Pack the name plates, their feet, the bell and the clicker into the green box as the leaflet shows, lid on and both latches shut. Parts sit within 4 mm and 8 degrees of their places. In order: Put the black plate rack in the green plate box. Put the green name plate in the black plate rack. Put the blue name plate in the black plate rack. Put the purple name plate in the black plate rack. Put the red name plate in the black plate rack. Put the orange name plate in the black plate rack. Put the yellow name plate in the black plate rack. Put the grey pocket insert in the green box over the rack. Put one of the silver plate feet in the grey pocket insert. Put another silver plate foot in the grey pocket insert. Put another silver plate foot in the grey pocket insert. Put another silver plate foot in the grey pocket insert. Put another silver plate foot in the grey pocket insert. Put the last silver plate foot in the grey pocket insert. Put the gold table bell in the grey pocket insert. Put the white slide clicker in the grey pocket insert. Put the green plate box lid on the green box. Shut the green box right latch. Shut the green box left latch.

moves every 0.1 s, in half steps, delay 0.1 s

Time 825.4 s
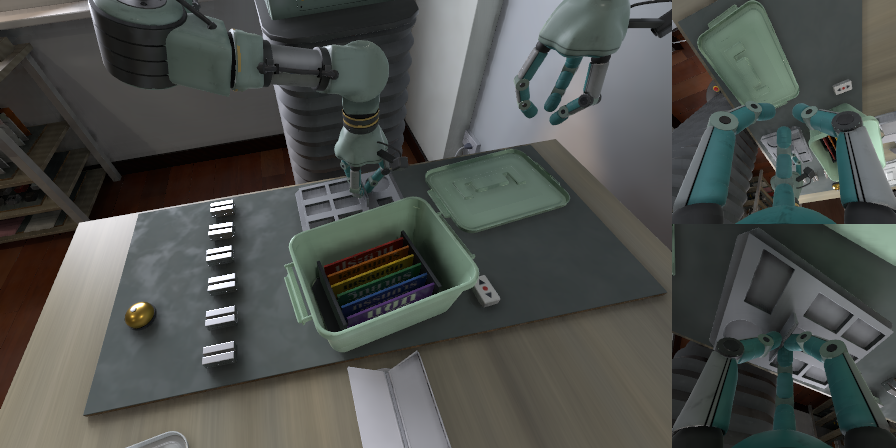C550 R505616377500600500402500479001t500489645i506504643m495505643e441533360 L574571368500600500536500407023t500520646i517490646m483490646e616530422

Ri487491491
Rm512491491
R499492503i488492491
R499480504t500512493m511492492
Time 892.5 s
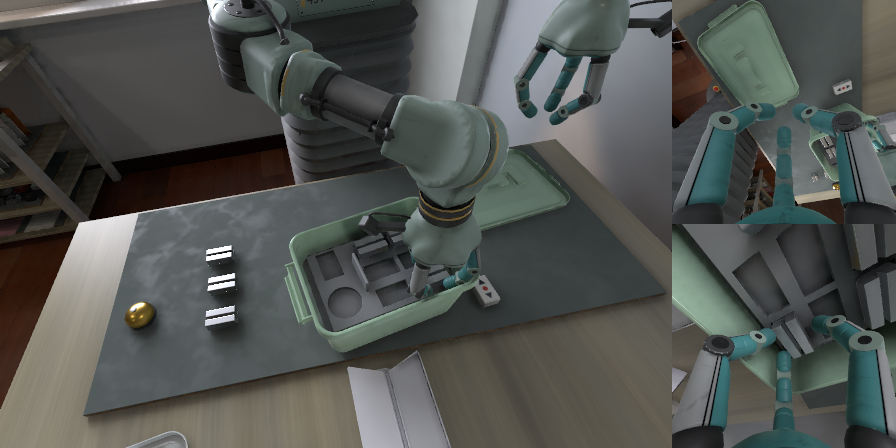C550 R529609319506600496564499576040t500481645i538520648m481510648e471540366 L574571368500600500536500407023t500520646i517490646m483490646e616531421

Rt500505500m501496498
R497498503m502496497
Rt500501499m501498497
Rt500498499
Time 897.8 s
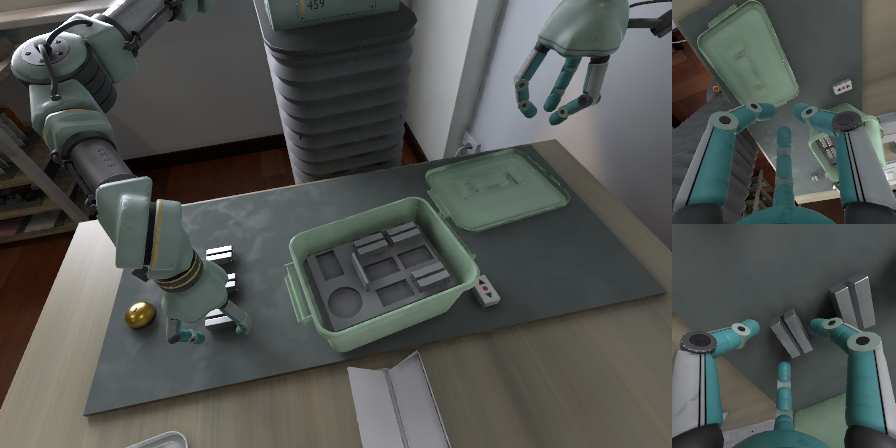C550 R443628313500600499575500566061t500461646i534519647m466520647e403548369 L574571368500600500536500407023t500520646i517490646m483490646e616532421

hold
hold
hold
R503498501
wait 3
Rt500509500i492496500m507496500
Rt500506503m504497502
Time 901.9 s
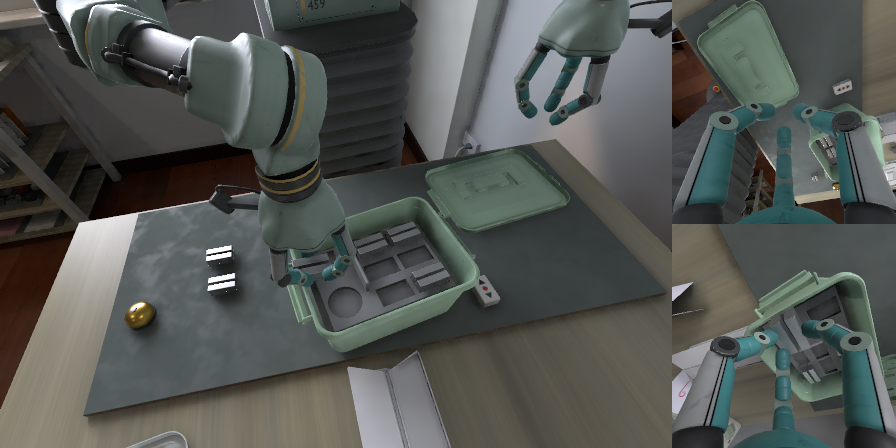C550 R490590314504600496565500576027t500484646i528514647m484507647e432528360 L574571368500600500536500407023t500520646i517490646m483490646e616532421

R619496507496484495500
R600510507497488497500
R573528505497492497500
R542546502
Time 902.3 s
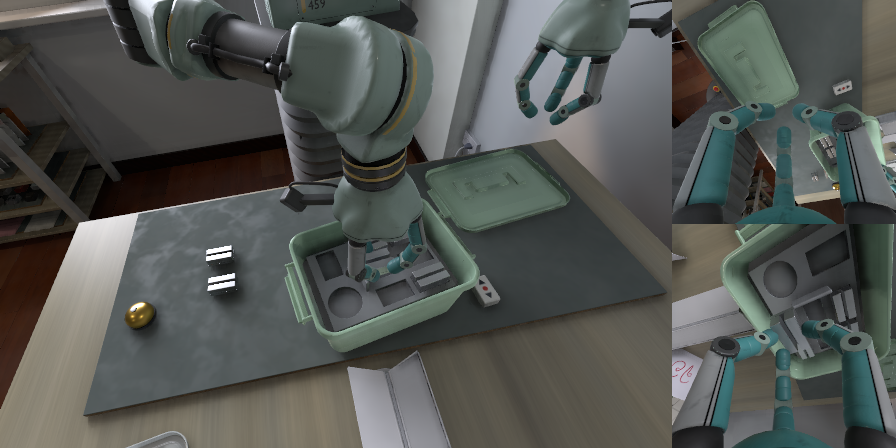C550 R510590315506600495558501582027t500484646i528514647m484508647e450528361 L574571368500600500536500407023t500520646i517490646m483490646e616532421

R519552500
R504550499
R502540499
R501534502
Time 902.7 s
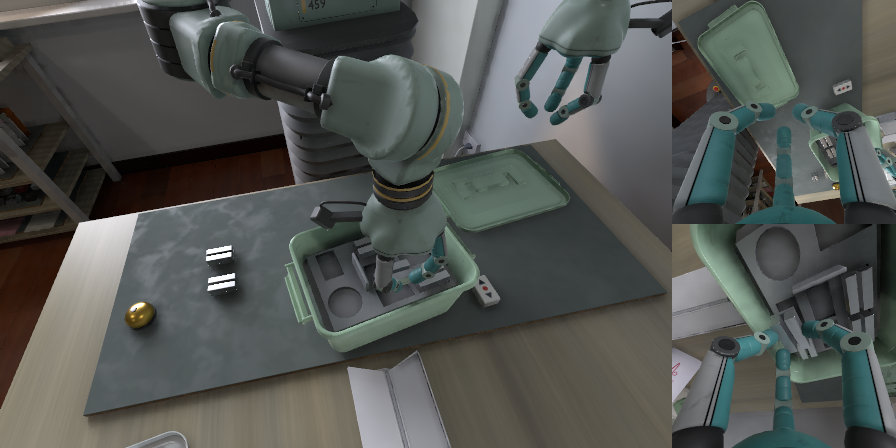C550 R516598315507600494556501583027t500484646i528514647m484508647e455534361 L574571368500600500536500407023t500520646i517490646m483490646e616532421

R501528502
R501526502
R499520503
R499512503
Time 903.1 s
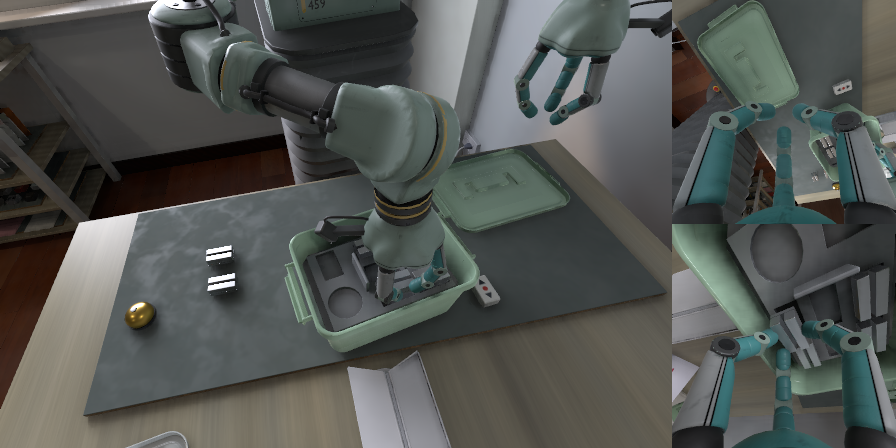C550 R516603314507600494556501583027t500484646i528514647m485508647e457537362 L574571368500600500536500407023t500520646i517490646m483490646e616532421

hold
hold
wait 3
R495496504
hold
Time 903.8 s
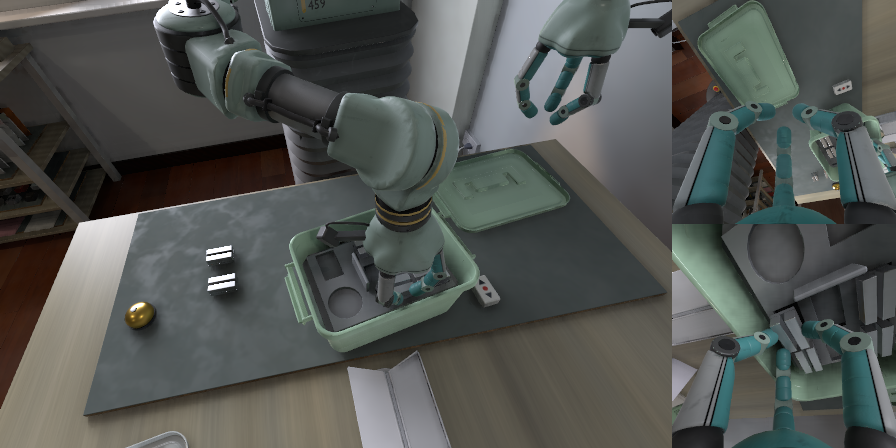C550 R517605314507600494556501583027t500484646i528514647m485508647e457538362 L574571368500600500536500407023t500520646i517490646m483490646e616532421

hold
R495496504
hold
hold
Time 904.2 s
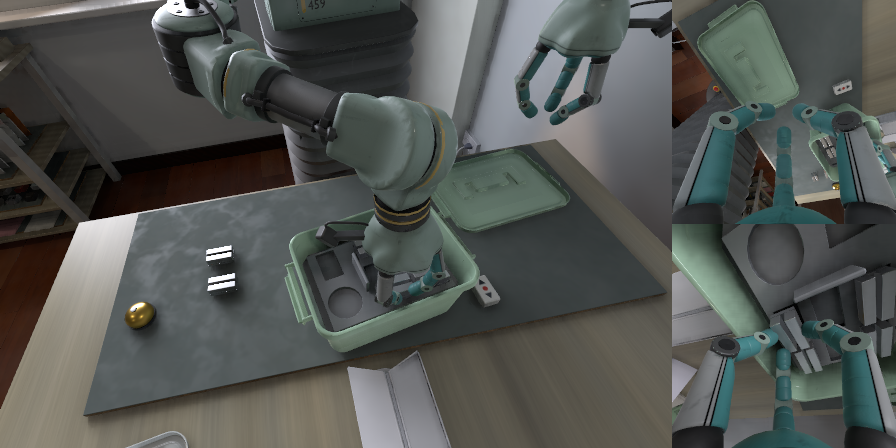C550 R516605314507600494556501583027t500484646i528514647m485508647e457538362 L574571368500600500536500407023t500520646i517490646m483490646e616532421

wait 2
R497498503499500496500
R497498503500500494500
R497500503500500492500
R497498505500500492500
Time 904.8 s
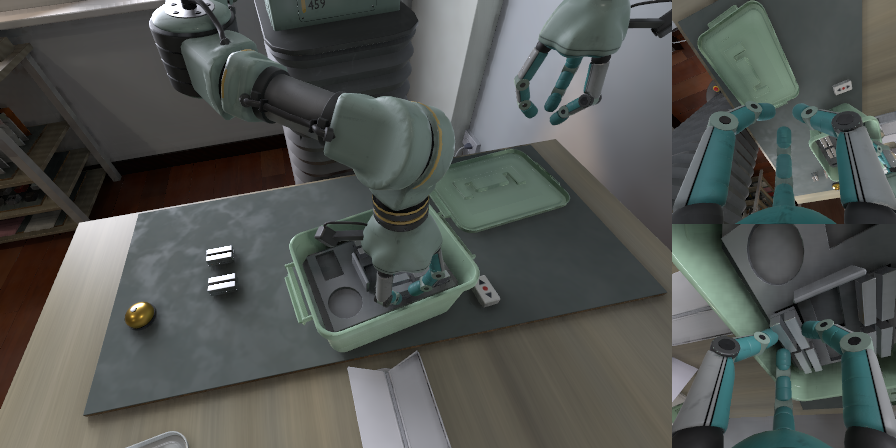C550 R516605314508599494556501583027t500484646i528514647m485508647e455538361 L574571368500600500536500407023t500520646i517490646m483490646e616532421

R497498505500498492500
R497498505498500492500
R497500503498500492500
R499500504498500492500
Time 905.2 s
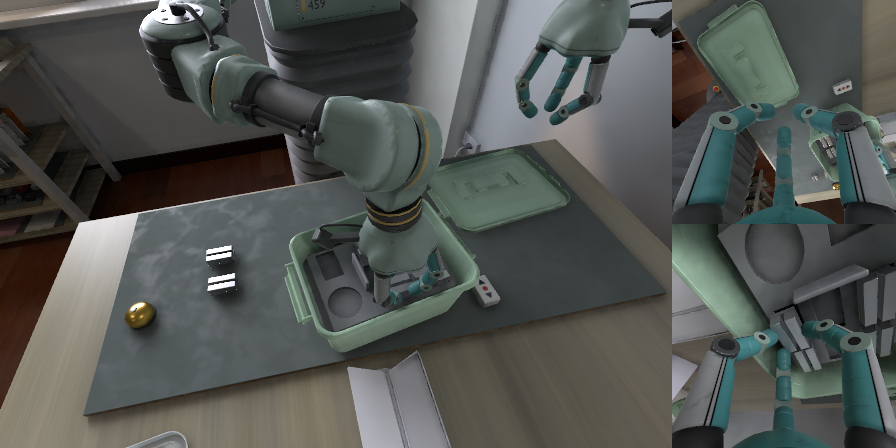C550 R516605315512599494556498583027t500484646i528514647m485508647e452539361 L574571368500600500536500407023t500520646i517490646m483490646e616532421

R497498503500500492500
R497498503500500492500
R497498503500500492500
R497498503500500492500
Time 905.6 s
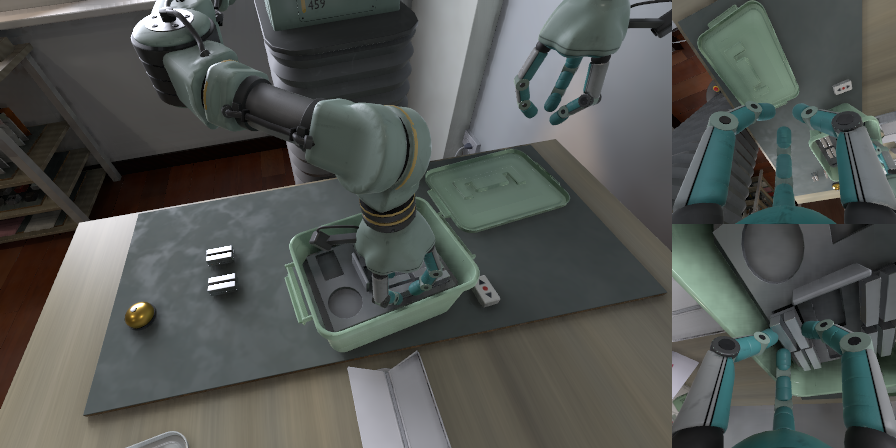C550 R516606315517598493556497583027t500484646i528514647m485508647e450541361 L574571368500600500536500407023t500520646i517490646m483490646e616532421

R497498503500500492500
R497498503500500492500
R497498505498500492500
R497500505498500494500
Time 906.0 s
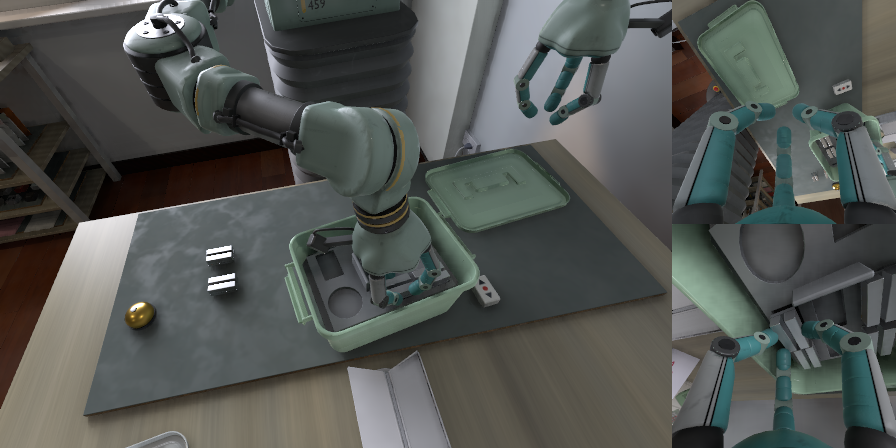C550 R516606315521598493556494583027t500484646i528514647m485508647e447542361 L574571368500600500536500407023t500520646i517490646m483490646e616532421

R497500505498500494500
R497502503
R496504501
R497506503
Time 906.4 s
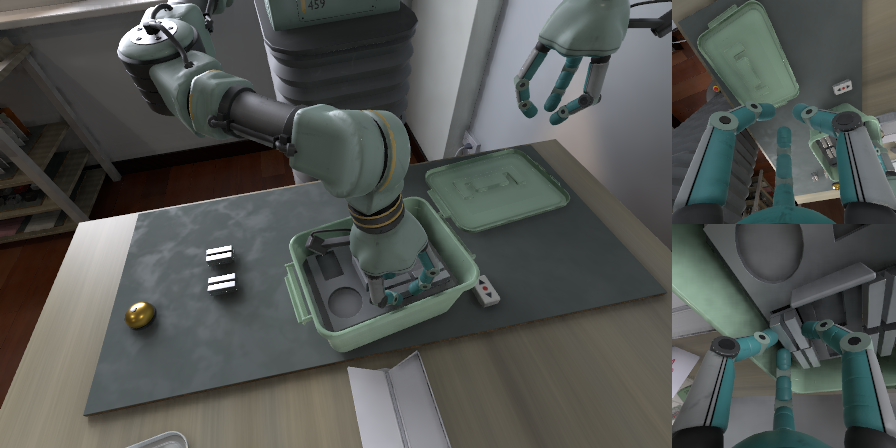C550 R516607315524597492555493583027t500484646i528514647m485508647e445543361 L574571368500600500536500407023t500520646i517490646m483490646e616532421

R497506503
hold
hold
hold
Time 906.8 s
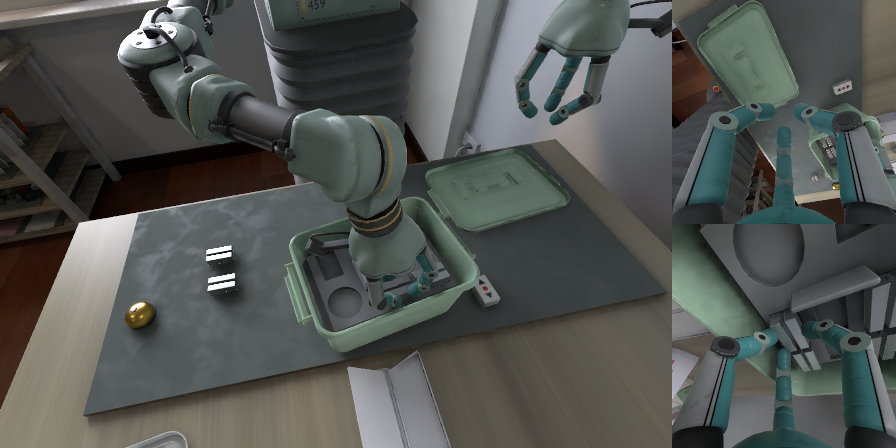C550 R516608315524597492555493583027t500484646i528514647m485508647e444544361 L574571368500600500536500407023t500520646i517490646m483490646e616532421

R499498503t500495500i507504500m498501500
Rt500492500m496502500
Rt500493499i507504500m495503500
Rt500496500i507505500m498502500
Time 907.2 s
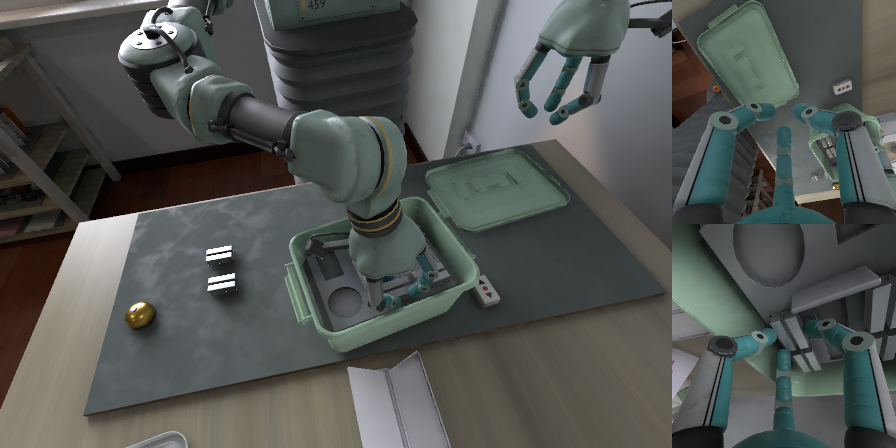C550 R516608315524597492555493583033t500480646i531516647m484509647e444544361 L574571368500600500536500407023t500520646i517490646m483490646e616532421

Rt500501500i503503500
Rm501500500
Rt500503501i499502500
hold
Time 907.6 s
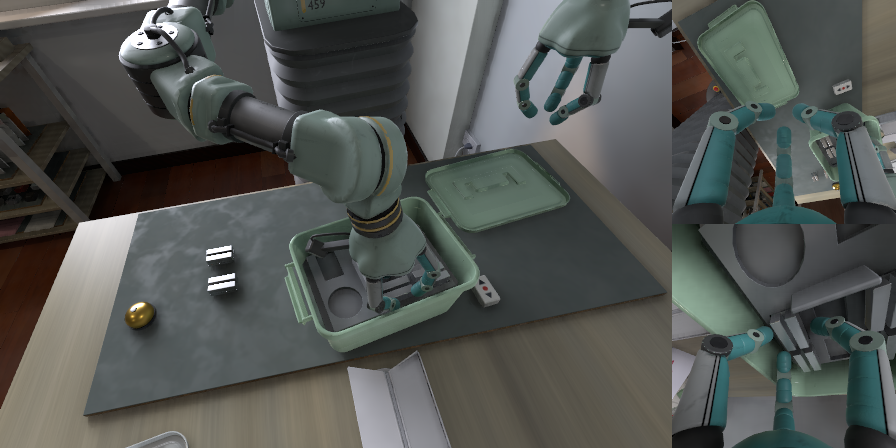C550 R516608315524597492555493583040t500479647i536520647m482510647e444544361 L574571368500600500536500407023t500520646i517490646m483490646e616532421

Rt500501500i500501500
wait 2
R497488503
R497478503
R495464504
R491454505
R485436507
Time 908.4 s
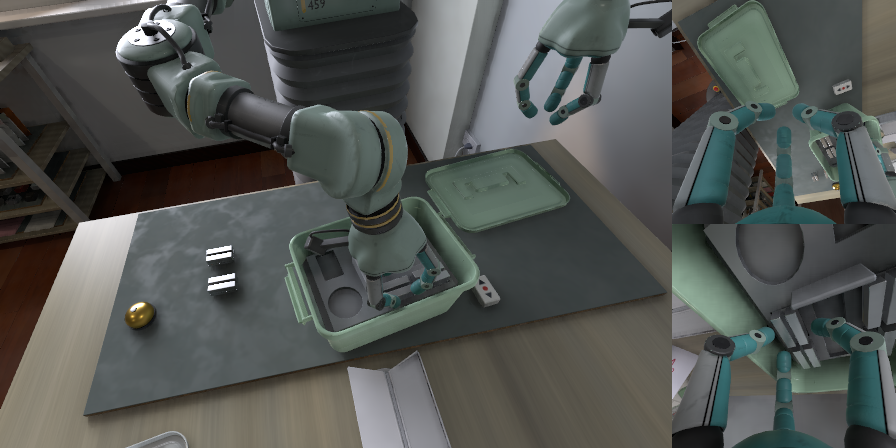C550 R516606315524597492555493583039t500479646i536521647m482510647e444543361 L574571368500600500536500407023t500520646i517490646m483490646e616532421

R478424509500498500500
R457426516501492502500
R435436520500482506500
R408460526501472510500
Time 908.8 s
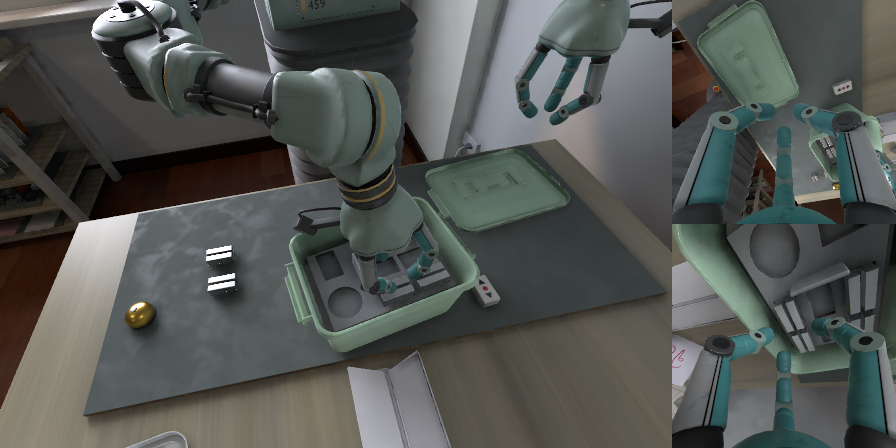C550 R513596316524597492554493584039t500479646i536521647m482510647e440537360 L574571368500600500536500407023t500520646i517490646m483490646e616532421

R389480532500464513500
R377498536500458515500
R372508540500454515500
R369510538500454515500
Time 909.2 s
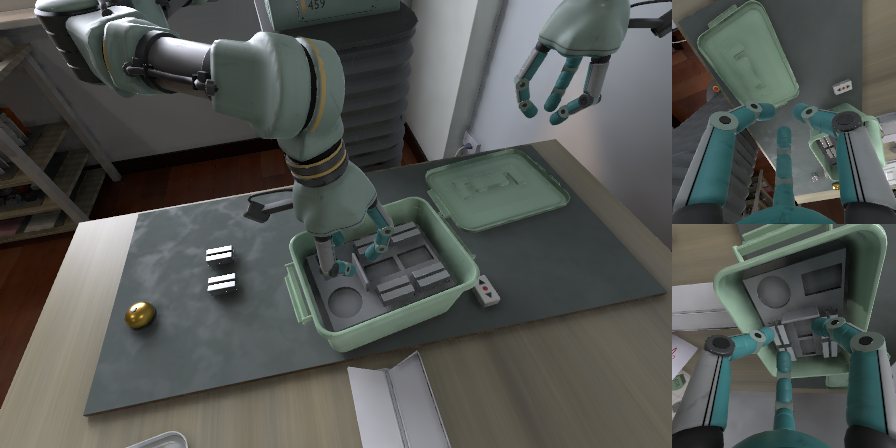C550 R498591320519598495540497592039t500479646i536521647m482510647e426532361 L574571368500600500536500407023t500520646i517490646m483490646e616532421

R369510538501454516500
R371510538499454517500
R373508535499454517500
R371510536499454517500
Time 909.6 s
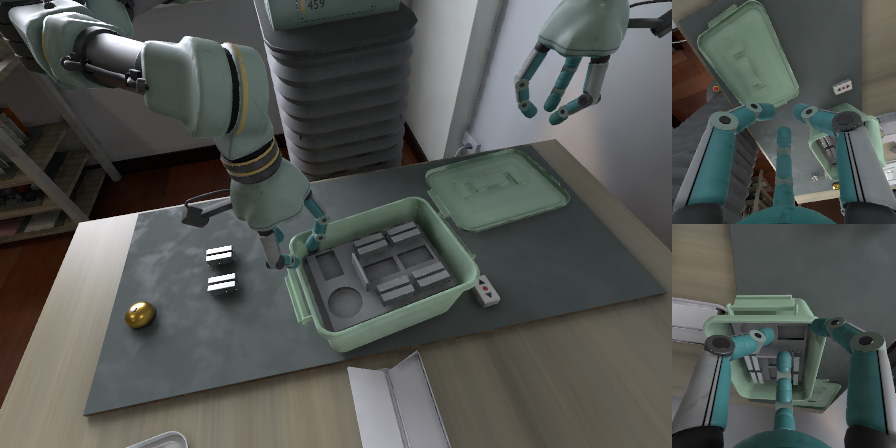C550 R477593325512599499516500599039t500479646i536521647m482510647e411529365 L574571368500600500536500407023t500520646i517490646m483490646e616532421

R371512536501456516500
R377520536500460515500
R385532535500466513500
R397552534500476508500
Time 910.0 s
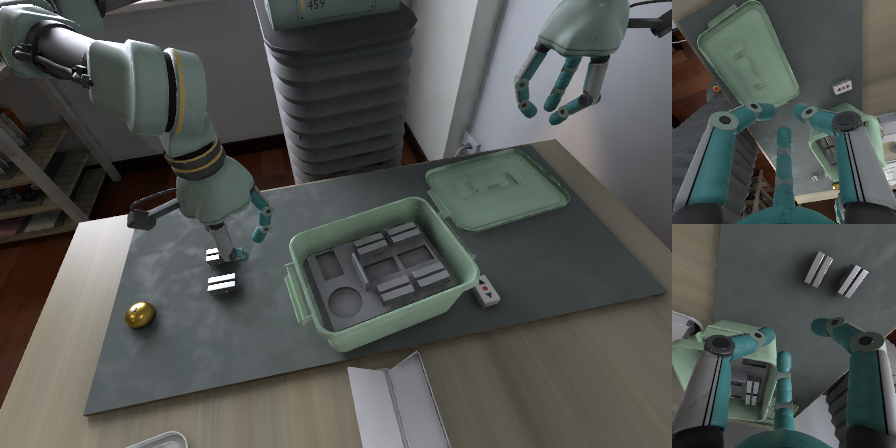C550 R456595330503600500491501600039t500479646i536521647m482510647e397527371 L574571368500600500536500407023t500520646i517490646m483490646e616532421

R409570530
R428580524
R447580518
R470574511
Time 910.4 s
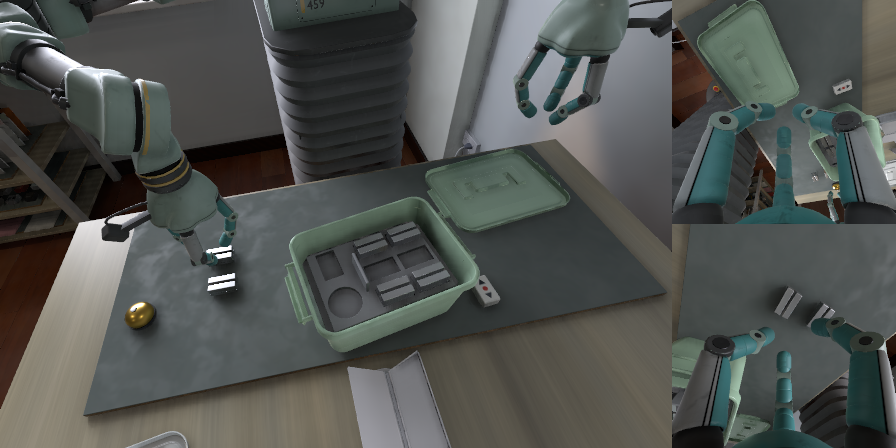C550 R441605334500600500481500598039t500479646i536521647m482510647e387531377 L574571368500600500536500407023t500520646i517490646m483490646e616532421

R485568507
R494556506
R498542507
R499524504
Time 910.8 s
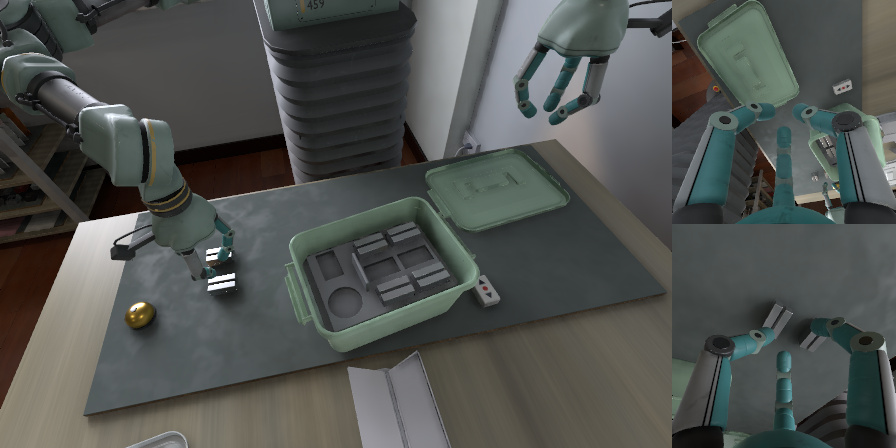C550 R437617335500600500481500598039t500479646i536521647m482510647e385537378 L574571368500600500536500407023t500520646i517490646m483490646e616532421

hold
hold
hold
hold
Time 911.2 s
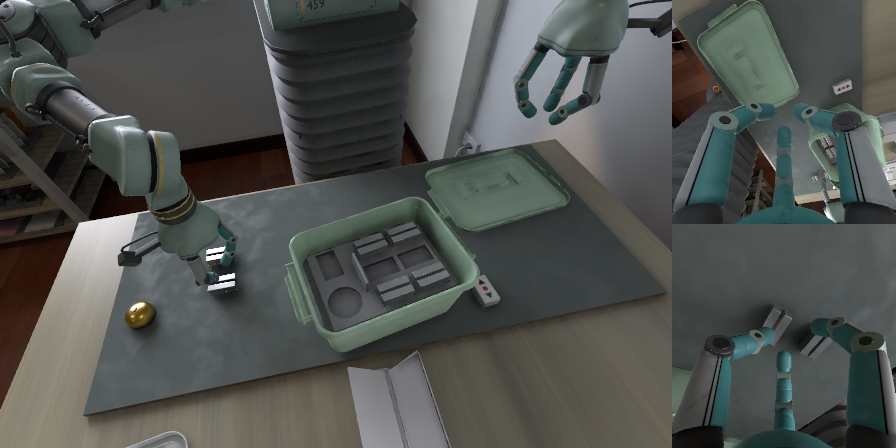C550 R437620336500600500481500598039t500479646i536521647m482510647e385539378 L574571368500600500536500407023t500520646i517490646m483490646e616532421

hold
hold
R503498501
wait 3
R501500504t500491500i490494500m492505500
R503506503t500482500i498499500m485509500
R503510503m485509500
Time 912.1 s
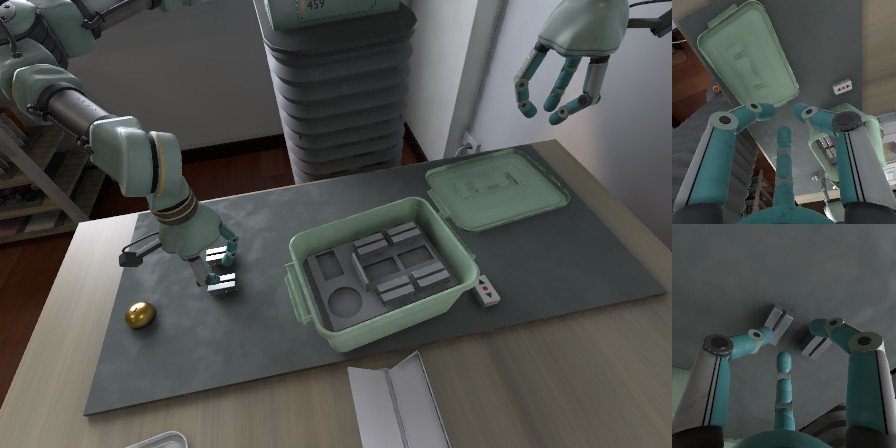C550 R437621336500600500481500598041t500475647i532519647m479512647e385539378 L574571368500600500536500407023t500520646i517490646m483490646e616532421

R503514501
R503514501
R501514502
R501516504
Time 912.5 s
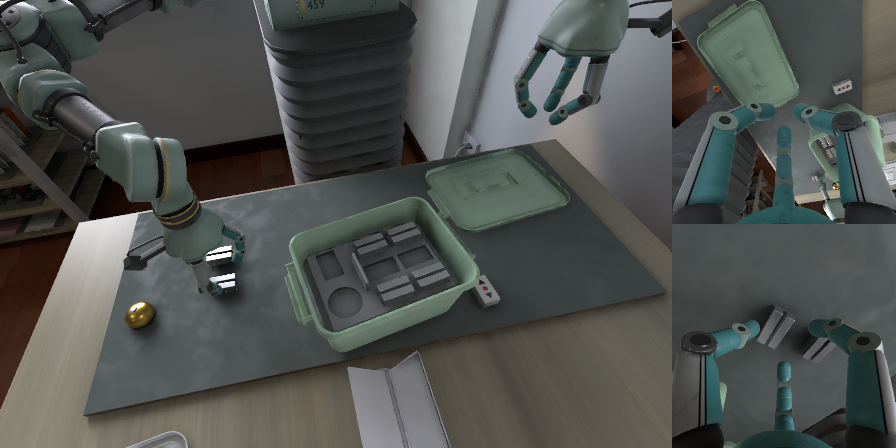C550 R438623336500600500481500598061t500461646i534520647m466520647e386540378 L574571368500600500536500407023t500520646i517490646m483490646e616532421

R501516504
R501516504
R501516502
hold
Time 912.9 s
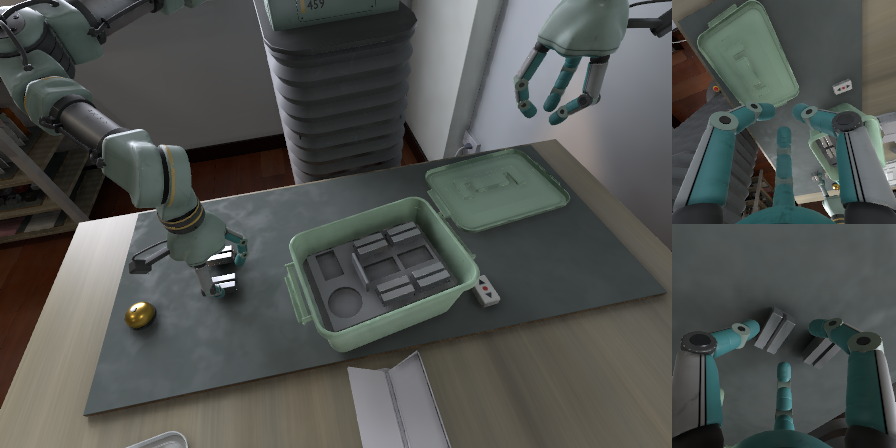C550 R438626336500600500481500598062t500461646i534520647m466520647e386542377 L574571368500600500536500407023t500520646i517490646m483490646e616532421

hold
R501500502
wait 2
Rt500508500i496497501m505497501
Ri496497502m504497502
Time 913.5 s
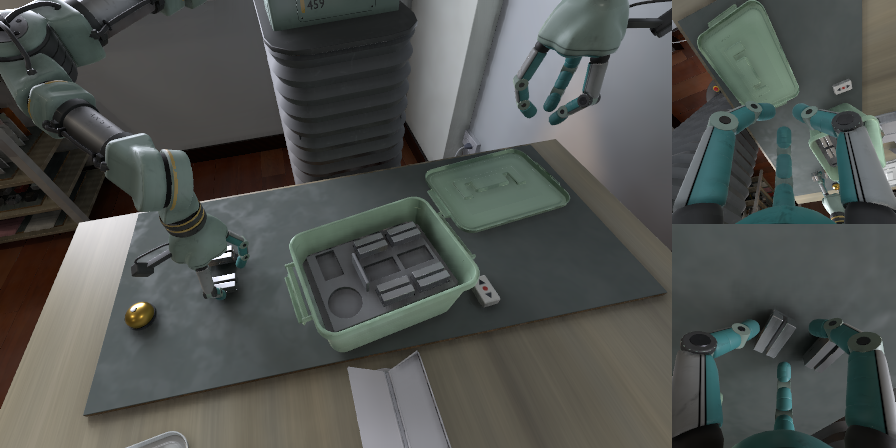C550 R438628336500600500481500598062t500461646i534520647m466520647e387543377 L574571368500600500536500407023t500520646i517490646m483490646e616532421

Rt500507500i496497502m504497502
Rt500504500i495497501m505497501
Rt500502500i494497500m507497500
Rt500501500i493496500m507496500
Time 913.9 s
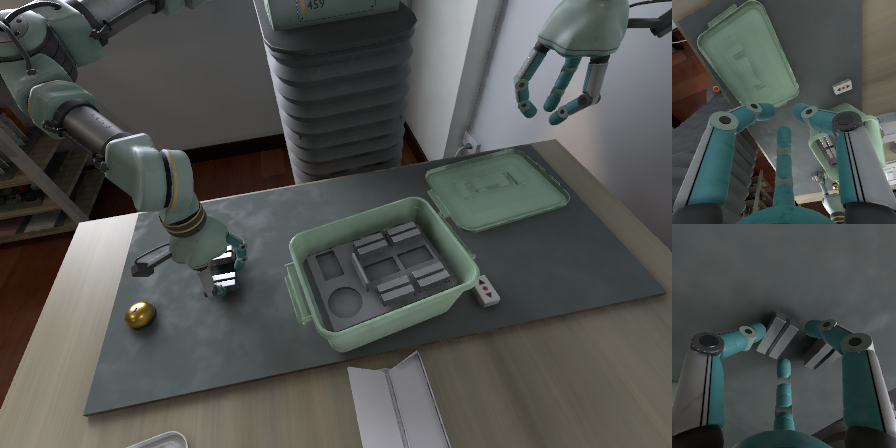C550 R438628336500600500481500598050t500469647i530517649m470517649e387543377 L574571368500600500536500407023t500520646i517490646m483490646e616532421

Ri493496499m507496499
Ri493496499m507496499
Ri492496499m508496499
Ri493496499m507496498
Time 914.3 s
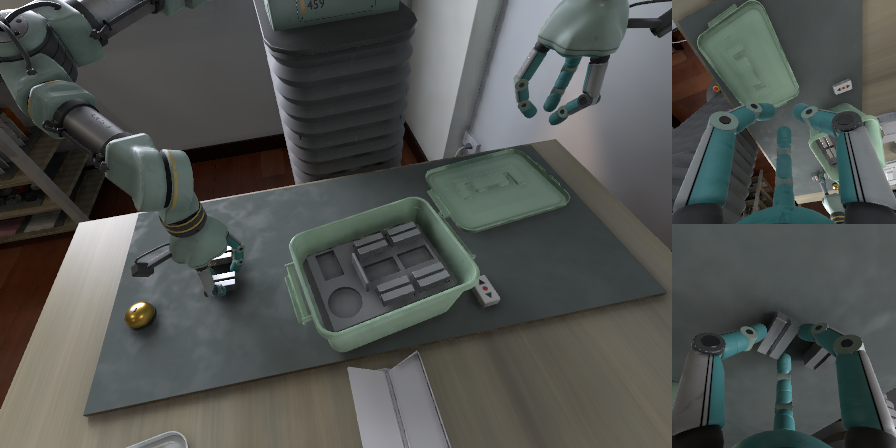C550 R438628336500600500481500598038t500470647i522513648m478513648e387543377 L574571368500600500536500407023t500520646i517490646m483490646e616532421

Ri493496499m507495498
Ri493495499m507494498
Ri493494498m507494498
Rt500504499i492493496m506493497
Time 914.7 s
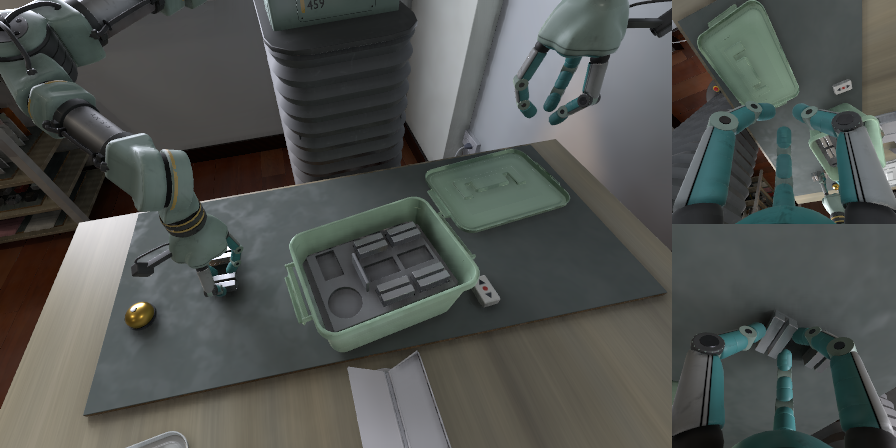C550 R438627336500600500481500598029t500468647i515510648m485509647e387543377 L574571368500600500536500407023t500520646i517490646m483490646e616532421

R501496502t500506499i493493496m506493497
R501494502t500508498i497494497m504493497
R501492502
R501488502
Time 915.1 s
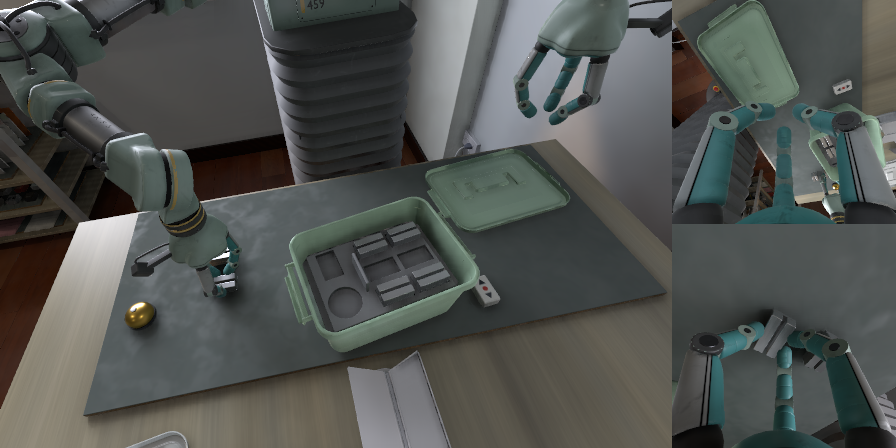C550 R438627336500600500481500598023t500467648i510507646m489507646e387543377 L574571368500600500536500407023t500520646i517490646m483490646e616532421

R501480502
R503466501
R502452499
R502436499
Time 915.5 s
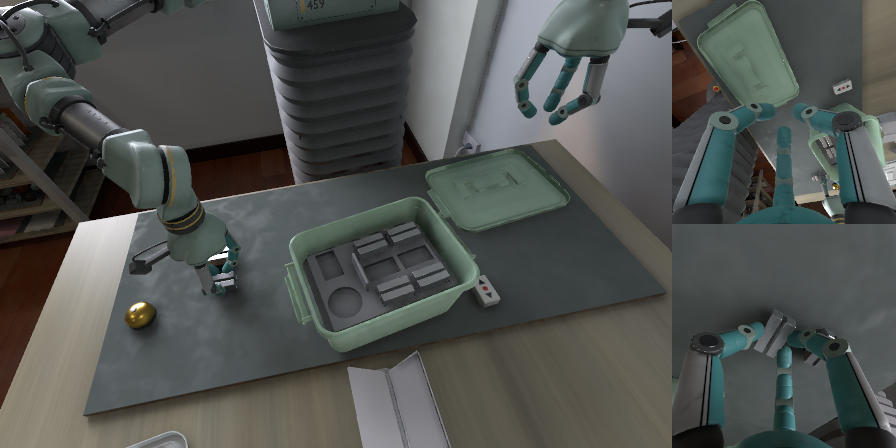C550 R438625336500600500481500598023t500467647i510507646m489507646e386542377 L574571368500600500536500407023t500520646i517490646m483490646e616532421

R505424503500502500500
R512412505
R523398506
R535384504
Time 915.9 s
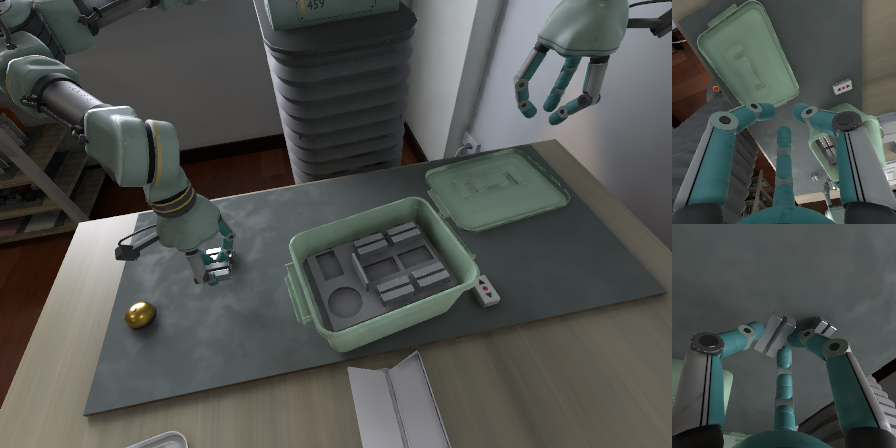C550 R439615336500600500481500598023t500467647i510506646m489506646e385536378 L574571368500600500536500407023t500520646i517490646m483490646e616532421

R552380501500498500500
R575390500500496500500
R598416499500494500500
R617448499498494501500
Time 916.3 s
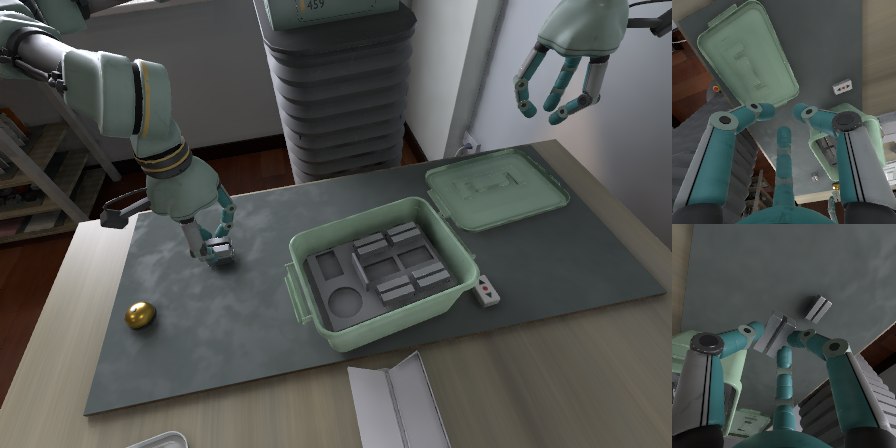C550 R446597336500600500481500598022t500467647i510506646m489506646e388528376 L574571368500600500536500407023t500520646i517490646m483490646e616532421

R630474500498492501500e602482445
R637488497497492499500
R640492499497492499500
R640492499497490499500
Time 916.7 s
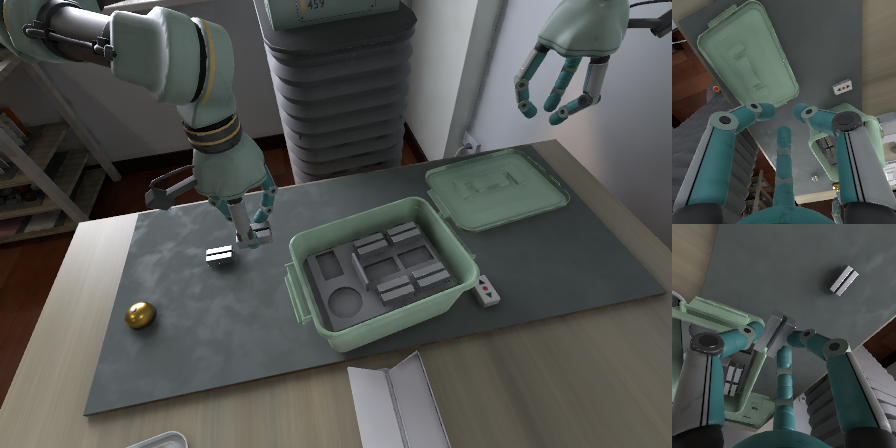C550 R465591335500600499477501597022t500467647i510506646m489506646e403524368 L574571368500600500536500407023t500520646i517490646m483490646e616532421

R640492499497490499500
R638492499497490499500
R639494501497492499500
R637494502497492497500
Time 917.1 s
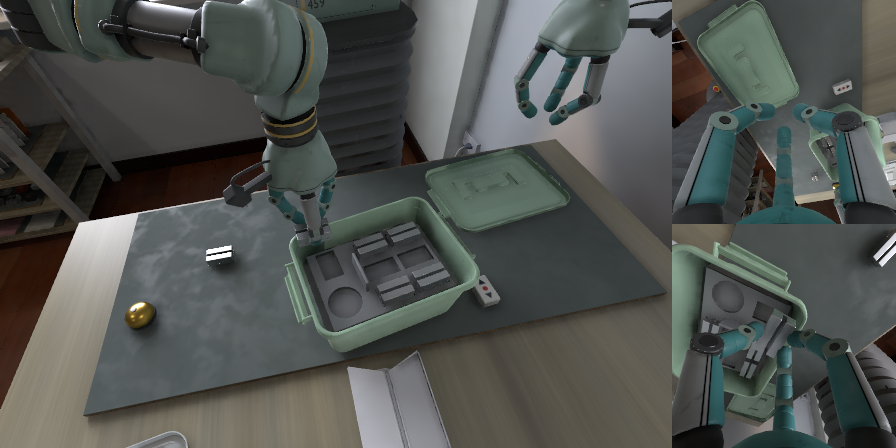C550 R487590335500600498472502596022t500467647i510506646m489506646e422523362 L574571368500600500536500407023t500520646i517490646m483490646e616532421

R635494502497492497500
R633494503497492497500
R620498503497492499500
R603508502497492499500
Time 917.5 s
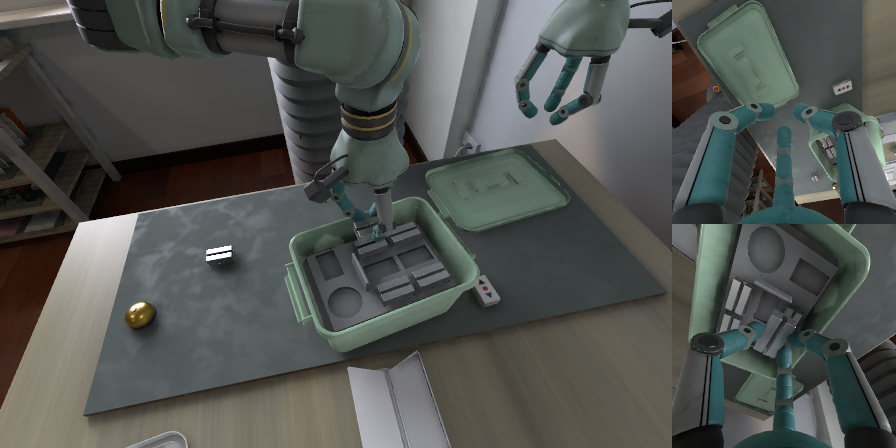C550 R509590335501600497468503595022t500467647i510506646m489506646e442524360 L574571368500600500536500407023t500520646i517490646m483490646e616532421

R573526500
R544544501
R519552500
R504548501
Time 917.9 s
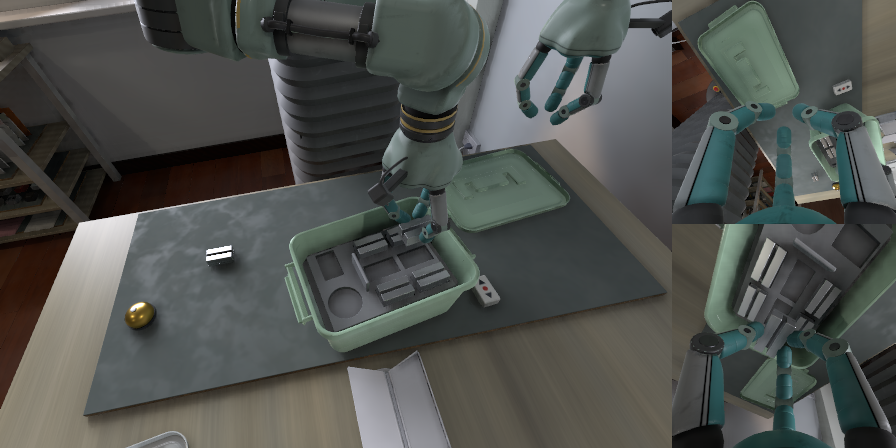C550 R523593335501600497465504593022t500467647i510506646m489506646e456526362 L574571368500600500536500407023t500520646i517490646m483490646e616532421

R498540501
R496534501
R496528501
R498526501
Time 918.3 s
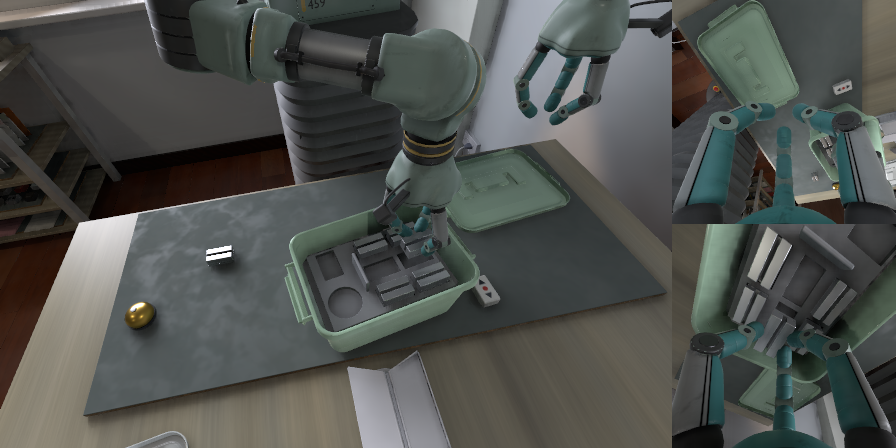C550 R524601335502600497465504593022t500467647i510506646m489506646e457531362 L574571368500600500536500407023t500520646i517490646m483490646e616532421

R498520501
hold
hold
hold
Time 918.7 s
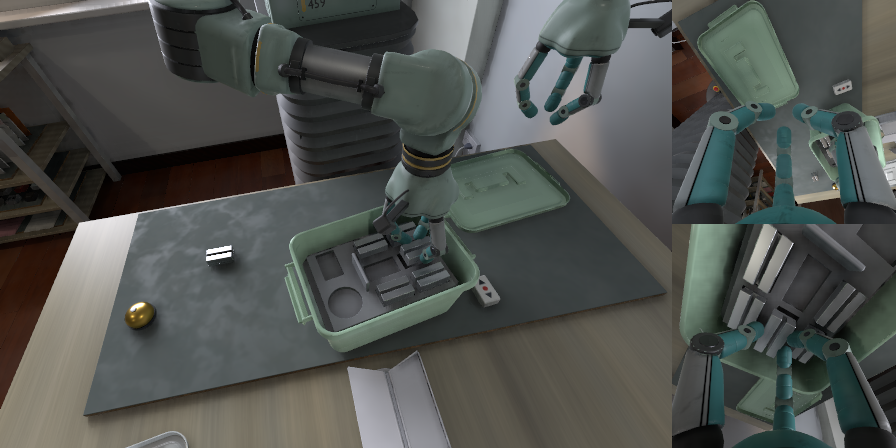C550 R524605335502600496465504593022t500467647i510506646m489506646e457534362 L574571368500600500536500407023t500520646i517490646m483490646e616532421

hold
hold
hold
R495496504
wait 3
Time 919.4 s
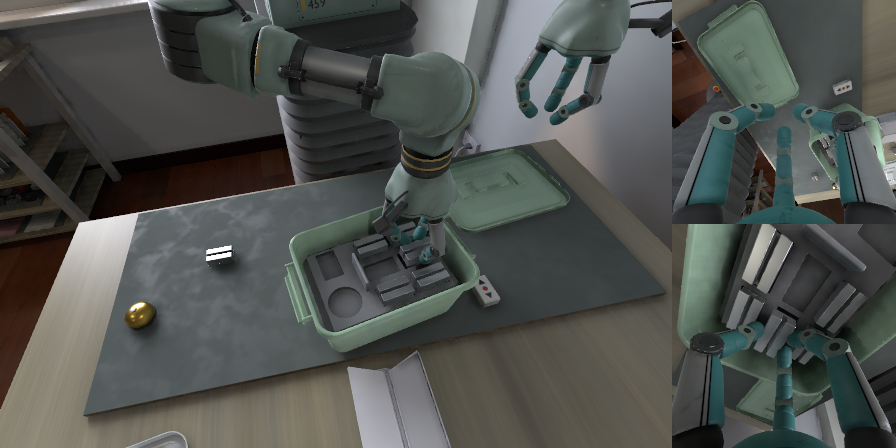C550 R524605335502600496464504593022t500467647i510506646m489506646e457534362 L574571368500600500536500407023t500520646i517490646m483490646e616532421

hold
R497500505
R497502505497500499500
R498506507
R498506507497502497500
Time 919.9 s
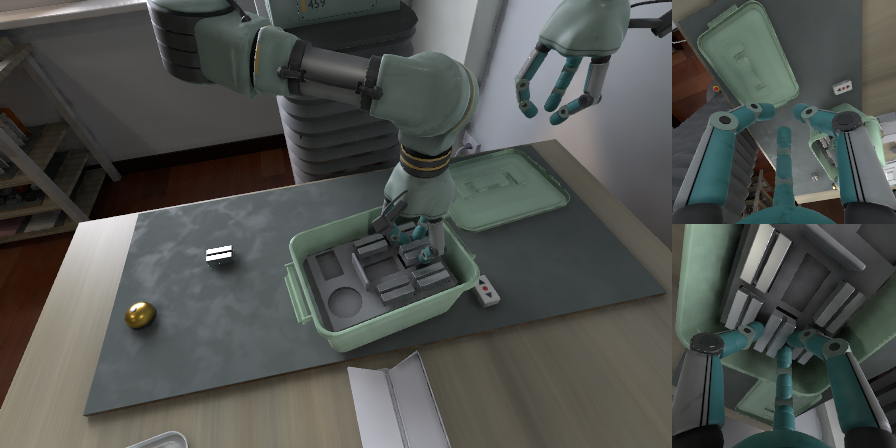C550 R524605335502600496464505593022t500467647i510506646m489506646e457534362 L574571368500600500536500407023t500520646i517490646m483490646e616532421

R496508508497502497500
R496506508497502497500
R498506507
R499506504497500499500
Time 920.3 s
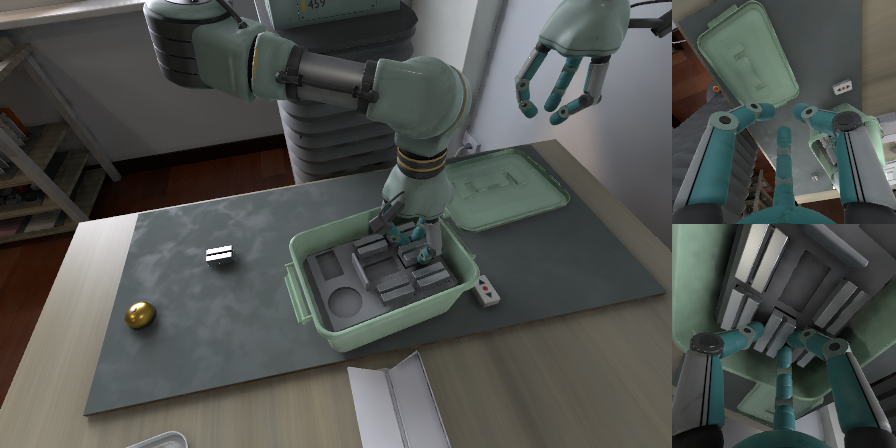C550 R523607336503600494465506594022t500467647i510506646m489506646e455535361 L574571368500600500536500407023t500520646i517490646m483490646e616532421

R499506504
R499506503
hold
hold
